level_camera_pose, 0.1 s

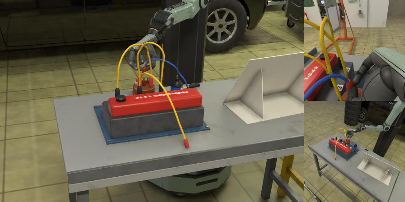R -24 668 1554, 14 78 -61, -97 0 -23, 2, tips 24 40 129, 25 67 130, 8 54 76, -14 51 67. Base. Camera 843, 1 46 89, 100 -2 0
R494667639514578439403500477002t500500500i500500500m500500500r500500500 B500500500

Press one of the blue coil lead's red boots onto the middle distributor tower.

R494667639514578439403500477000t502512494i502490494
